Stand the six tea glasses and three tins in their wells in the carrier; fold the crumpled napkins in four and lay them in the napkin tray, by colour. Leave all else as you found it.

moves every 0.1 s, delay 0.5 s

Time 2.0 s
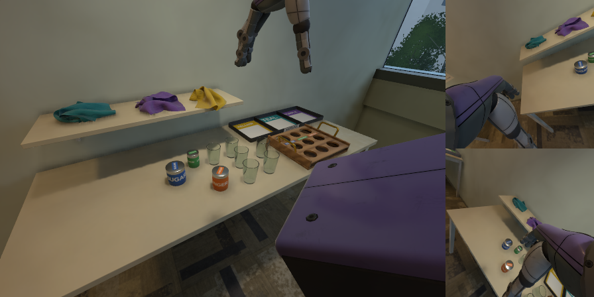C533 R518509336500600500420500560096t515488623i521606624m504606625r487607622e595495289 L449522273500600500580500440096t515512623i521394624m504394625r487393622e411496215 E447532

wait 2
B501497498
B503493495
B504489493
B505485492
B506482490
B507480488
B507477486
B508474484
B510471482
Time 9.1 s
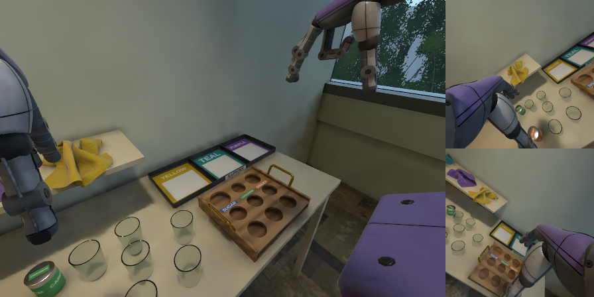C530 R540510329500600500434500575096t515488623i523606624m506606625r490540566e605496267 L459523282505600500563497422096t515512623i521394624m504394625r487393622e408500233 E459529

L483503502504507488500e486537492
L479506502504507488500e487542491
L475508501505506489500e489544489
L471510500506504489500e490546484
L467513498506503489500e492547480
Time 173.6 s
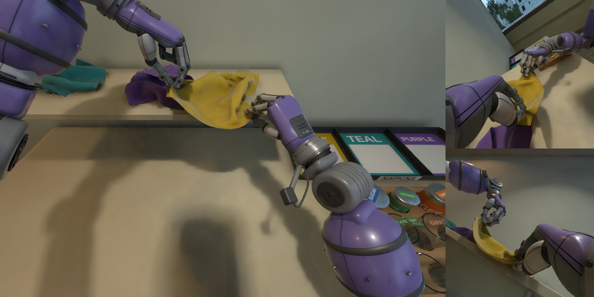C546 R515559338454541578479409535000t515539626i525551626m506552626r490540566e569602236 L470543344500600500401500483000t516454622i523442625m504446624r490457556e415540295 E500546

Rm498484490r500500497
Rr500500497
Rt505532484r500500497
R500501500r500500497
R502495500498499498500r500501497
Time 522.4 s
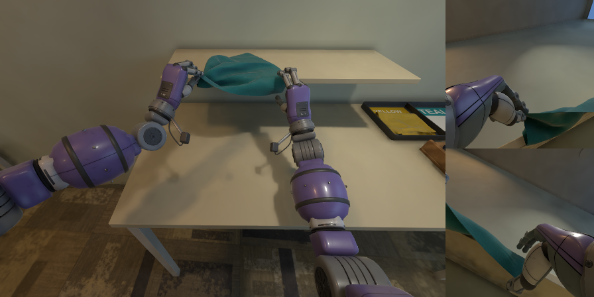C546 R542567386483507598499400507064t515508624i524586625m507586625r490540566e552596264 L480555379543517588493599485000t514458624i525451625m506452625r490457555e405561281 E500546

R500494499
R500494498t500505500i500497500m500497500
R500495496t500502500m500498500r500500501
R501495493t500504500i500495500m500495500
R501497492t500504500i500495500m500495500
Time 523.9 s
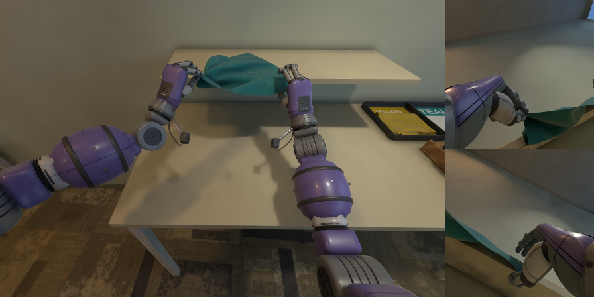C546 R542563384483507598499400507043t515518624i524575625m506576625r490540566e553596263 L480554379543517588493599485000t514458624i525451625m506452625r490457555e405561281 E500546

R501496497t500502500i500499500m500499500r499500500
R501497498t500499501i500499501m500499501r500500501
R501497498t500501500i500499500
Rt500506499i500497500m500497500r501500499
Rt500501500i500498500m500499500r500500501
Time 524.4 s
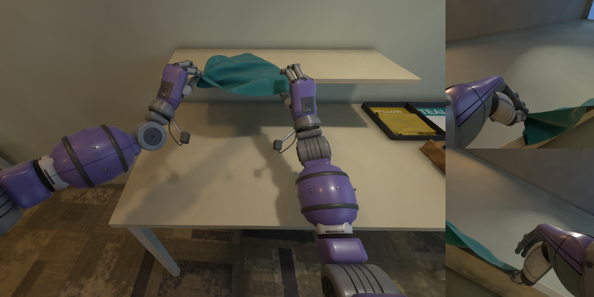C546 R543561381483507598499400507032t515524624i524571625m506573625r490540565e555597261 L480555379543517588493599485000t514458624i525451625m506452625r490457555e405561281 E500546

Rt500498500i500501500m500499500r500500501
Ri500501500
hold
hold
hold
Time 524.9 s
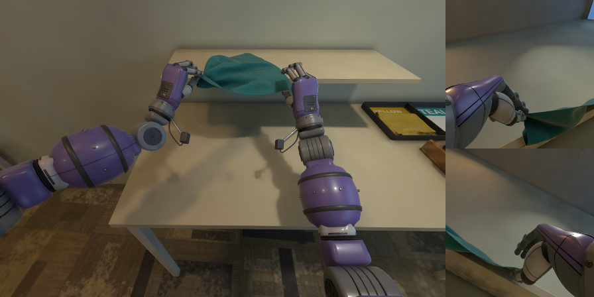C546 R543559380483507598499400507027t515527624i524569625m506570625r490540565e556598260 L480555379543517588493599485000t514458624i525451625m506452625r490457555e405561281 E500546

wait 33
Rm500499500
Rt500504500i500495500m500495500
R500501500t500507500i500492500m500492500
R500503500t500510500i500495500m500495500
R500504500t500503500i500494500m500494500
R500504500t500503500i500495500m500494500
R500504500t500503500i500494500m500494500
R500504499i500494500m500494500
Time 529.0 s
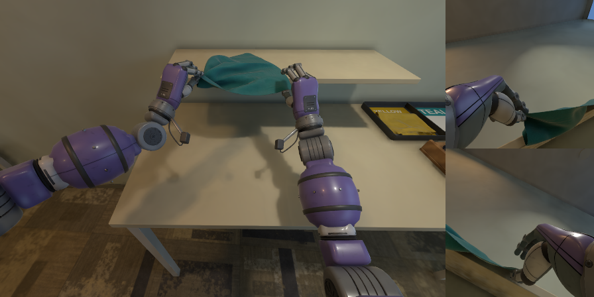C546 R543559380483507598499400507025t515526624i524567625m506566626r490540566e556598260 L480555379543517588493599485000t514458624i525451625m506452625r490457555e405561281 E500546

R500504499t500504500i500494500m500494500
R500503500t500504500i500494499m500494499
Rt500504500i500494499m500494499
Rt500504500i500495499m500495500
R500500500t500504500i500496499
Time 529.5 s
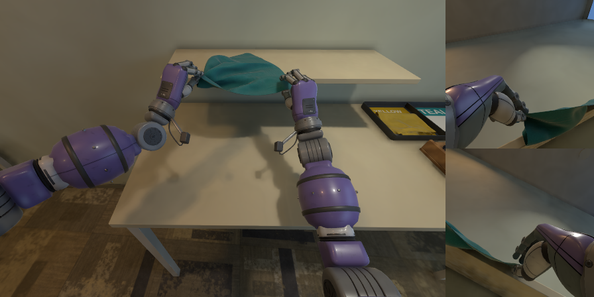C546 R543562379483507598499400507007t515534624i524556626m506556626r490540566e555598259 L480555379543517588493599485000t514458624i525451625m506452625r490457555e405561281 E500546

Rt500506500
Rt500507500
Rt500509499
Rt500508498i498499500m499495498r500500499
Rt501512495i498496499m499493496r500500497
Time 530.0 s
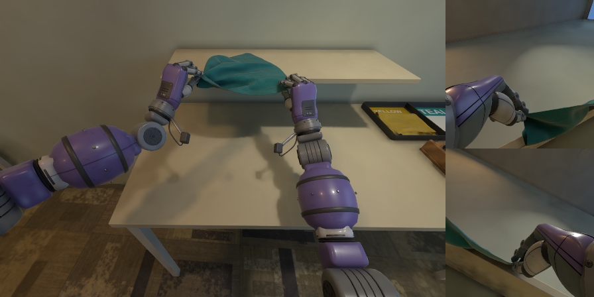C546 R543562379483507598499400507000t515537625i525549625m507549626r490540566e555598259 L480555379543517588493599485000t514458624i525451625m506452625r490457555e405561281 E500546

Rt501516494i497494498m499491495
Rr500500497
Ri498494498r500500497
hold
R500496498498499500500r500500497 L499498499498500500500
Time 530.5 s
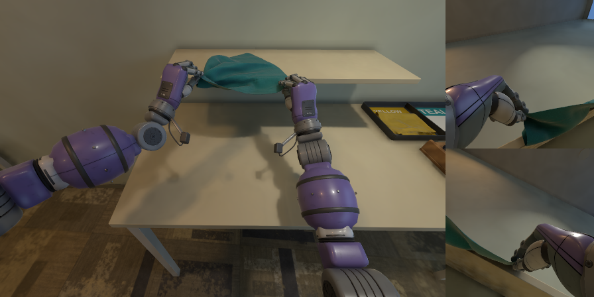C546 R543562379483507598499400507000t515539626i524550626m507550627r490540566e555598259 L480555379543517588493599485000t514458624i525451625m506452625r490457555e405561281 E500546

R500489495495498500500 L499494496496500499500
R501481491491496501500r500501497 L498490491494500499500
R500476487488493501500 L497487488492500499500
R500472485487492501500r500501498 L497484487490500499500e485485494
R500472485486492501500r500501498 L498484487490500499500e485481495
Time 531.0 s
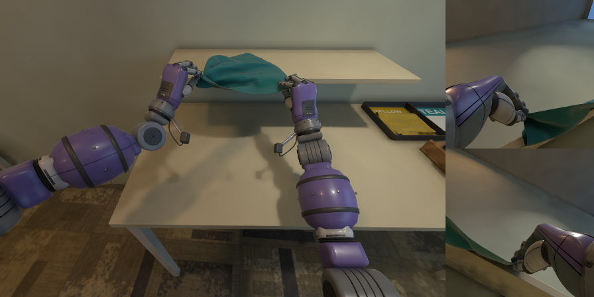C546 R543562379483507598499400507000t515539626i524549625m508549626r490540561e555598259 L480555379543517588493598484000t514458624i525451625m506452625r490457555e405561281 E500546

R499474484485493501500 L497485485490500499500e485479496
R498477483485495501500r500501499 L496486484488500499500
R497480481486497501500 L496485482487500500500
R497483480486499500500r500501500 L496484481486500500500
R497486480486500500500e526467503 L496486480485500500500
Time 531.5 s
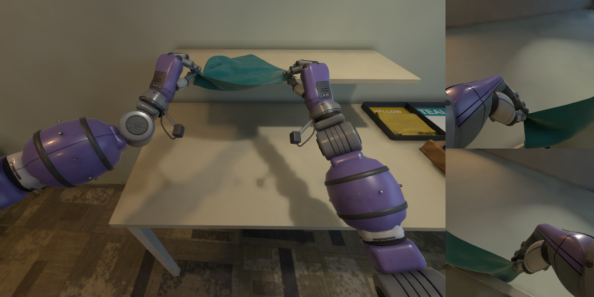C546 R543551373473526593498404527000t515540625i524549625m508549627r490541557e575593258 L478548373544529585495595470000t515458624i525451625m506452625r490457555e399558278 E500546

R497486480485500500500e522468504 L495486480485500500500
R497487480485500500500e516472505 L495488480485500500500
R496488480486499500500 L496489479485500500500
R496491479486499500500 L496491478486500501500
R496494477486500500500 L496494477486500501500
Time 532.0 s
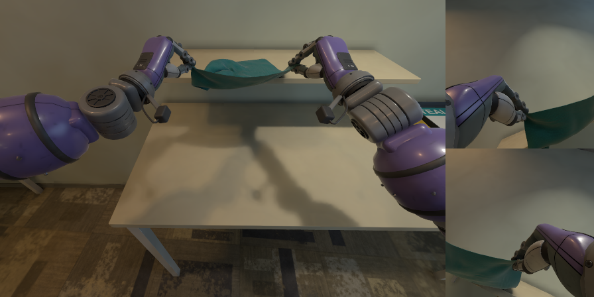C546 R541541362467551579498416554000t515540625i524549625m508549627r490543556e601571260 L476540362544549575496585447000t515458624i525451625m506452625r490457555e390541274 E500546

R496496477487500500500 L496497477486501500500
R496498477487500500500 L496499477486501500500
R496500480488500500500 L497500480488500500500e495485491
R497500482489499500500 L498500482489500500500
R498500485491499500500 L498500486491500501500
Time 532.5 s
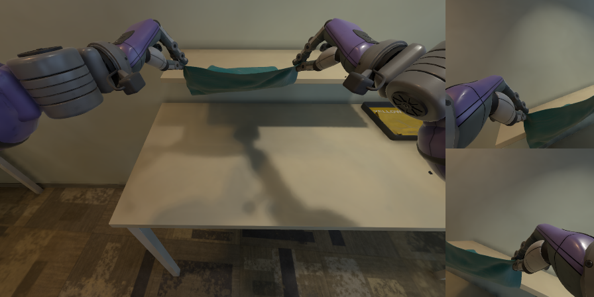C546 R539536351467569564498431572000t515540625i524549625m508549627r490543556e607560262 L474536351544566561496570428000t515458624i525451625m506452625r490457555e385530270 E500546

R498500489493500500500 L498500489493500501500
R499500494496500499500 L498500493495500500500
R499500498498500499500 L499500497
hold
R500500500
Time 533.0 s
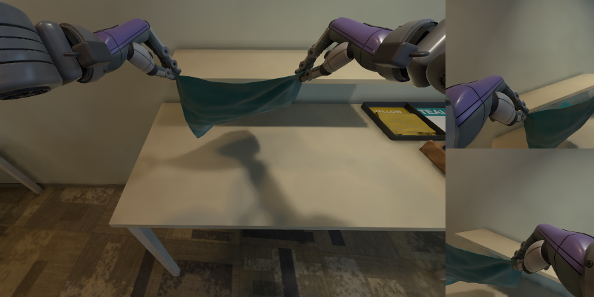C546 R537536339466581548498449586000t515540625i524549625m508549627r490543556e609553264 L472536339544578545496551414000t515458624i525450625m506452625r490457555e382522265 E500546

hold
hold
hold
L500500501
hold
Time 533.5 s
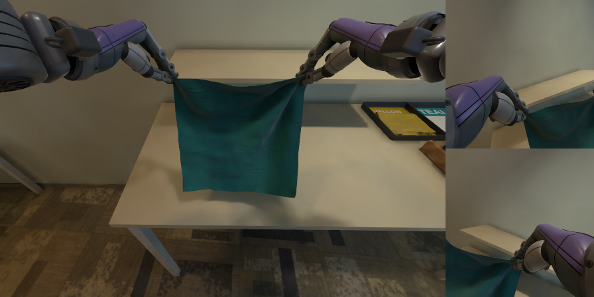C546 R537537336467584543498454589000t515540625i524549625m508549627r490543556e609552265 L472536336544581540495547412000t515458624i525450626m506452625r490457555e381521263 E500546

hold
hold
hold
hold
hold
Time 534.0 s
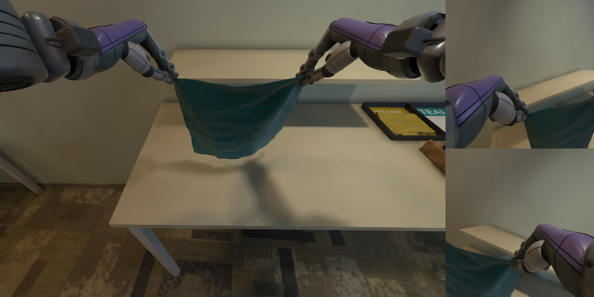C546 R537536336467584543498454589000t515540625i524549625m508549627r490543556e609552265 L472536337544581540495547412000t515458624i525450626m506452625r490457555e381521263 E500546

hold
hold
hold
hold
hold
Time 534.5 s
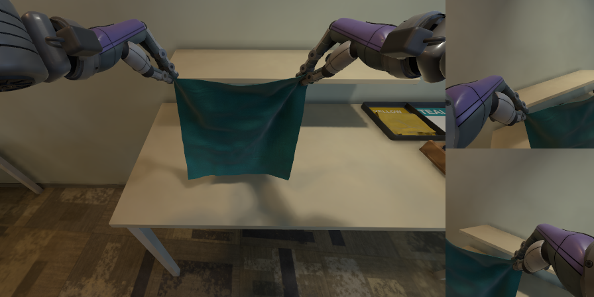C546 R537537336467584543498454589000t515540625i524549625m508549627r490543556e609552265 L472536337544581540495547412000t515458624i525450626m506452625r490457555e381521263 E500546

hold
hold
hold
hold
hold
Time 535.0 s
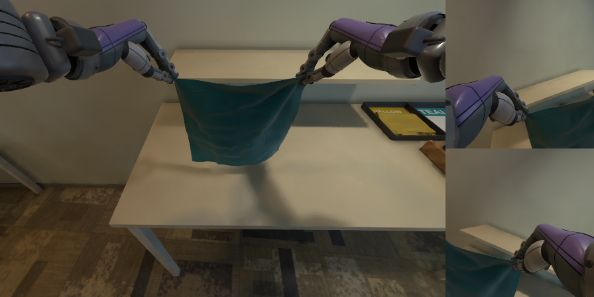C546 R537536336467584543498454589000t515540625i524549625m508549627r490543556e609552265 L472536337544580540495547412000t515458624i525450626m506452625r490457555e381521263 E500546

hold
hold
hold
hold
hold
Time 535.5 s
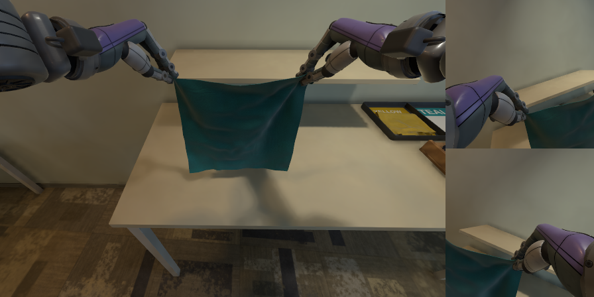C546 R537536336467584543498454589000t515540625i524549625m508549627r490543556e609552265 L472536337544580540495547412000t515458624i525450626m506452625r490457555e381521263 E500546

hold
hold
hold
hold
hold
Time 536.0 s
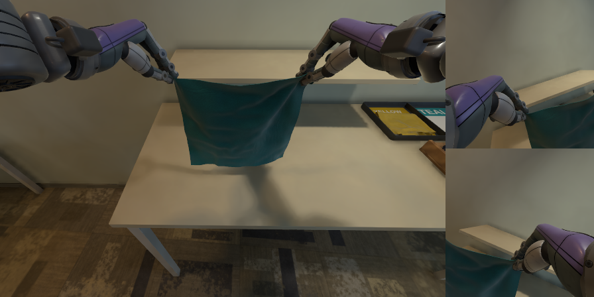C546 R537536336467584543498454589000t515540625i524549625m508549627r490543556e609552265 L472536337544580540495547412000t515458624i525450626m506452625r490457555e381521263 E500546

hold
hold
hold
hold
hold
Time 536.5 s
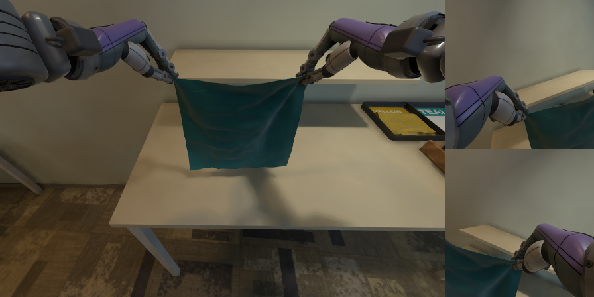C546 R537536336467584543498454589000t515540625i524549625m508549627r490543556e609552265 L472536337544580540495547412000t515458624i525450626m506452625r490457555e381521263 E500546

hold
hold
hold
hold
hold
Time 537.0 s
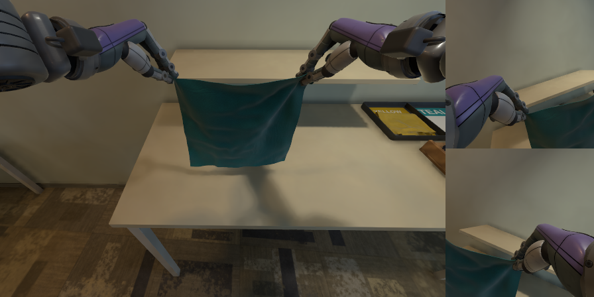C546 R537536336467584543498454589000t515540625i524549625m508549627r490543556e609552265 L472536337544580540495547412000t515458624i525450626m506452625r490457555e381521263 E500546

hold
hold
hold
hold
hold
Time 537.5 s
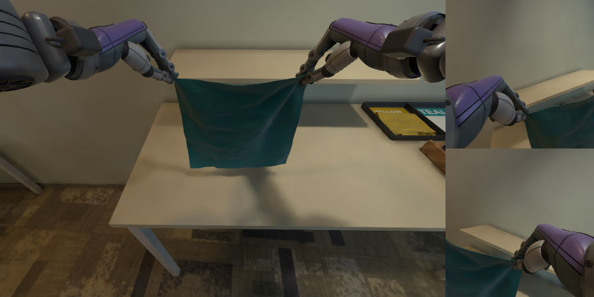C546 R537536336467584543498454589000t515540625i524549625m508549627r490543556e609552265 L472536337544580540495547412000t515458624i525450626m506452625r490457555e381521263 E500546

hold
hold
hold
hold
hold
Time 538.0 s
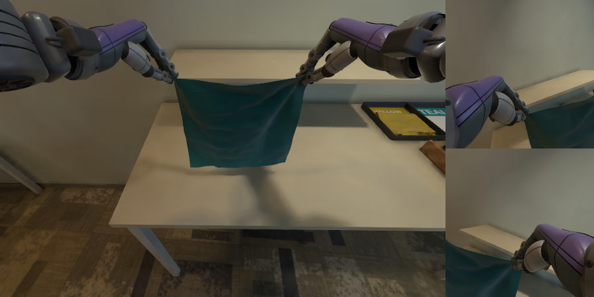C546 R537536336467584543498454589000t515540625i524549625m508549627r490543556e609552265 L472536337544580540495547412000t515458624i525450626m506452625r490457555e381521263 E500546

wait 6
R500506498 L500503498
R501513495 L499507495
R502518492 L499512493
R502521491 L499515492
R501523493 L499517493
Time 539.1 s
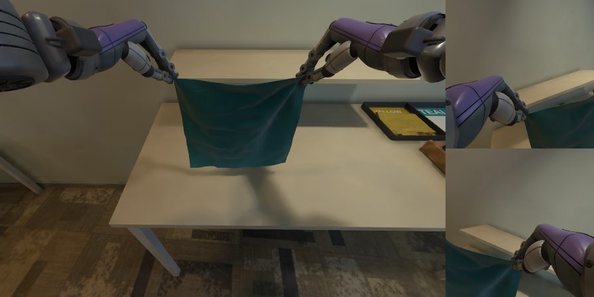C546 R537536336467584543498454589000t515540625i524549625m508549627r490543556e609552265 L472536337544580540495547412000t515458624i525450626m506452625r490457555e381521263 E500546

R501524497 L498519496
R501522504 L499519503
R501520511 L500518511
R500518515 L500517516
R500516517e497507502 L500516517501500500500
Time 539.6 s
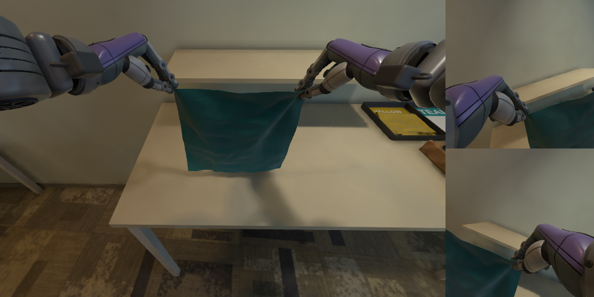C546 R537544333467584543498453588000t515540625i524549625m508549627r490543556e611554259 L471541334544580540495547412000t515458624i525450626m506452625r490457555e380523262 E500546

R500515517501500501500 L500514517
R501514517503500500500 L500515517502500500500e505505508
R501515518503500500500 L500515518503500500500
R500515518503500500500 L500515518503500500500
R500515517503500500500 L500515517503500500500
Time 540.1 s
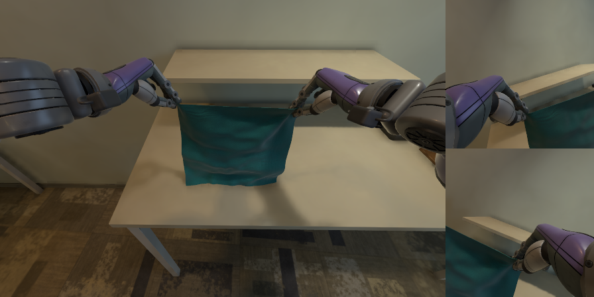C546 R538556337467584543498454589000t515540625i524549625m508549627r490543556e611559255 L471551338544580540495547412000t515458624i525450626m506452625r490457555e381529263 E500546

R500515517503500500500 L500514517503500500500
R500514517503501500500 L500514517
R500515518 L500515517502500500500
R501515517502500500500 L500514517503500500500
R501514517503500500500 L500515517503499500500
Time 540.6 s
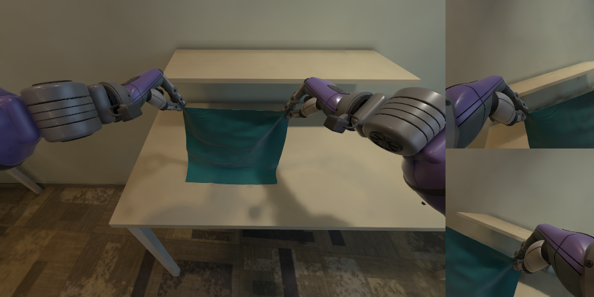C546 R538563346467582546498450587000t515540625i524549625m508549627r490543556e608564256 L471559347544579543495550414000t515458624i525450626m506452625r490457555e383532267 E500546

R500515517503500500500 L500516517503499499500
R500515517503500500500 L500515517503500499500e507510507
R500515517503500500500 L500515517503500500500
R501515516503500500500 L500514517503500500500
R500515517503500500500 L499516517503500500500
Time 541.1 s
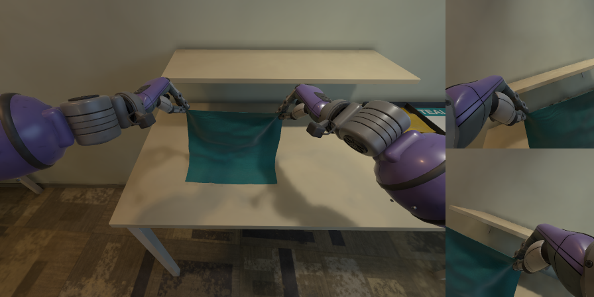C546 R538572356467580550498446584000t515540625i524549625m508549627r490543556e603571258 L471568357544577547495554416000t515458624i525450626m506452625r490457555e387539272 E500546

R501516516503500500500 L500515517503500500500
R500515516503500500500 L500515516503500500500
R500515516 L500515516
R500512514502500500500 L500514514502499500500
R501511512502500500500 L500511512502499500500
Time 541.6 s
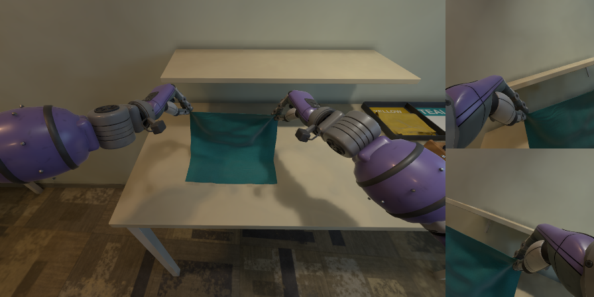C546 R538580366467577554497442581000t515540625i524549625m508549627r490543556e597575261 L471576367544574551495559419000t515458624i525450626m506452625r490457555e392545275 E500546

R501510509502501500500 L501509509502500500500
R500507507 L500506507
R500504504 L500504504
hold
hold
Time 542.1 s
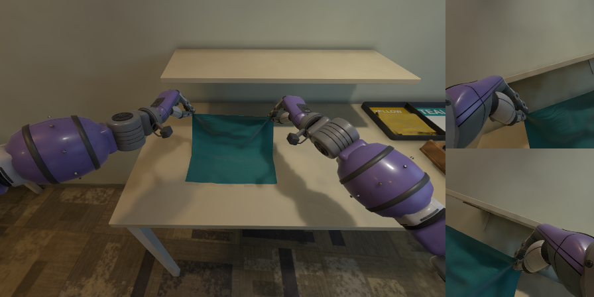C546 R538588374467575557497438579000t515540625i524549625m508549627r490543556e592578264 L471584375544572554495562422000t515458624i525450625m506452625r490457555e397553278 E500546

hold
hold
hold
R500499495 L499501495
R499498490 L499502489
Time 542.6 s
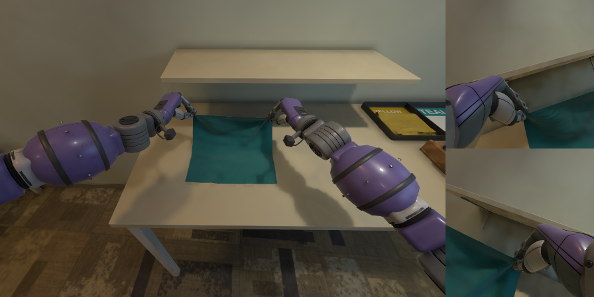C546 R539591377467574559498437578000t515540625i524549625m508549627r490543556e590579264 L471586378544571555495563423000t515458624i525450626m506452625r490457555e399555279 E500546

R499499484 L499504483501500500500e492502491
R499499481 L498506480
R499502479 L498507480
R499504480e507504483 L499508480
R499506480 L499508480
R499507481 L499508480
R498509481 L499509480
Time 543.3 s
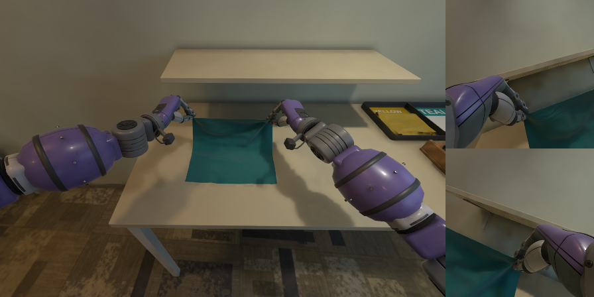C546 R538590372467574559498437578000t515540625i524549625m508549627r490543556e592581260 L471587373544571556495564423000t515458624i525450625m506452625r490457555e396556275 E500546

R499510481 L499510480
R499511481 L498511481
R499512482 L498512481e495503489
R498513484 L499513482
R499514485 L500515483
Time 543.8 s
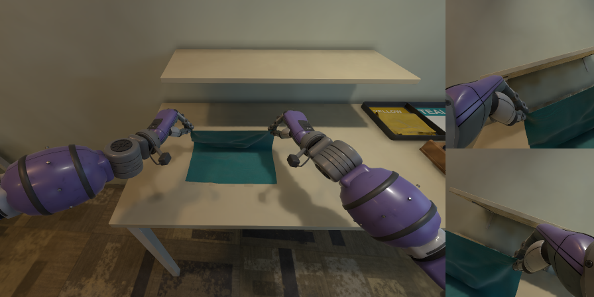C546 R537593361467574559498437578000t515540625i524549625m508549627r490543556e594584250 L470592361544571556495564423000t515458624i525450626m506452625r490457555e391560267 E500546

R499515485 L499516484
R499516485 L499515484
R499516485 L499516484
R499516485 L499517485
R500516486 L499517486
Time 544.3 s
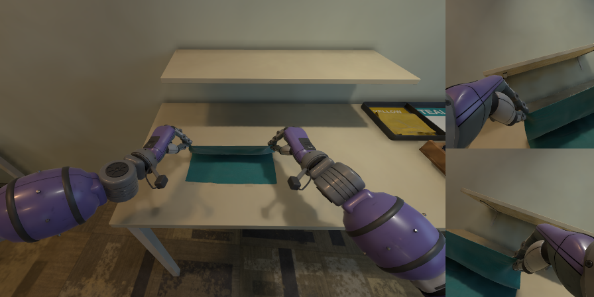C546 R537599351467574559498437578000t515540625i524549625m508549627r490543556e594588240 L469598351544571556495564423000t515458624i525450626m506452625r490457555e389563261 E500546

R500516487 L500517486
R500514489 L500515488e500504495
R500513489 L499514489
R499510491 L499511492
R499507494 L499508494
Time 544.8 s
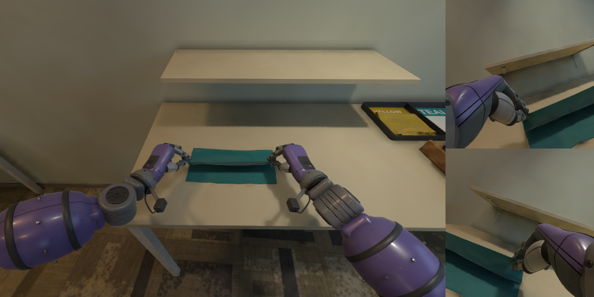C546 R536607344467574559498437578000t515540625i524549625m508549627r490543556e592591232 L469606343544571556495564423000t515458624i525450626m506452625r490457555e388566256 E500546

R500504497 L500504497
hold
hold
hold
Rt501513495i498496498m498494496 Lt501490497i497506498m500504498r500500501
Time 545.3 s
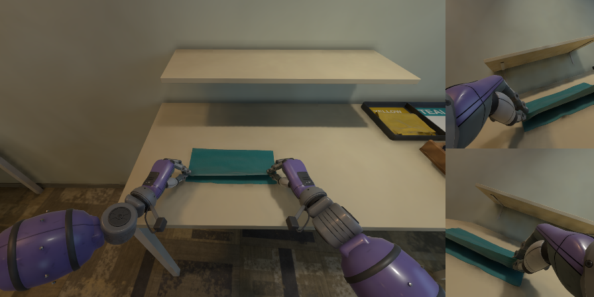C546 R536614337467574559498437578000t515540625i524549625m508549627r490543556e588594224 L469614337544570556495564423000t515458624i525450626m506452625r490457555e389569252 E500546

Rt500503497i499504500m499502497r500498504 Lt501499498i499498500m500496499r500502505
Rt500493499i501512500m499511498r500497507 Lt500509500i499489500m500489501r500503507
Rt500489500i500513501m500514500r500499506 Lt500512500i499490499m500486500r500501505
Rt500488501i500512500m499512501r500499506 Lt500513501i500486500m500488501r500501506
Rt500494500i499505499m500506500 Lt500506500i500492500
Ri500502500m500501500 Lm500497500
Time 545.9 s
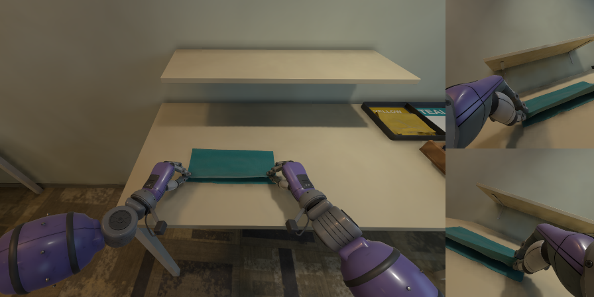C546 R536615337467574559498437578000t515540625i524550625m507550626r490543556e588594223 L469615336544571556495564423000t515458625i525450626m506452625r490457556e389570252 E500546

Rr500500501
R502500500 L498500500
R505500500i500499500 L496499499
R508499500 L494499499
R510498499 L492498499
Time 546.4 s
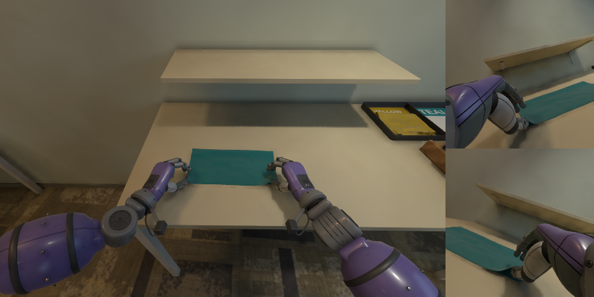C546 R536615337467574559498437578020t515529624i523565625m506565625r490540566e588594223 L469615336544571556495564423020t515471624i524436626m506436626r490460566e389570252 E500546

R512497499 L490497499
R513497499 L490495498
R512495499 L490494498
R511493498 L491493498
R509491498 L491493498
R508489498 L491492498
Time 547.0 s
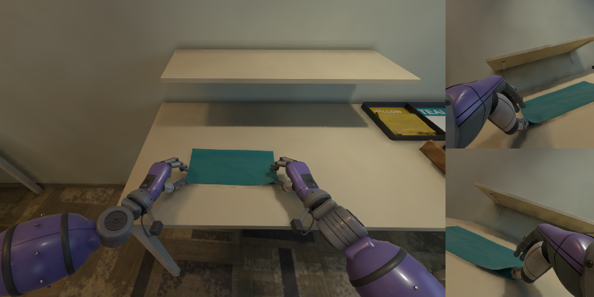C546 R540614336467574559498437578020t515529624i524564626m506564626r490540566e592592223 L465614336544571556495564423020t515471624i524436625m506435625r490460566e386568250 E500546

R508488499 L491492498
R507488499 L492491498
R505491499 L494493498
R503496499
hold
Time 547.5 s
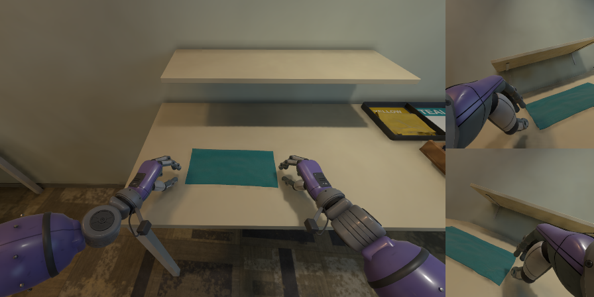C546 R546611336467574559498437578020t515529624i524564626m506564626r490540566e596588222 L461611335544571556495564423020t515471624i524436625m506435625r490460566e384564248 E500546

hold
R498497501499498498500t500499501i500502500m500501500
R496494502496496495500t500497501i500503500m500503500
R494491504494494491500t500496500i500504500m500504500e526470528
R493490504492492489500t500499500i500501500m500501500e527463534
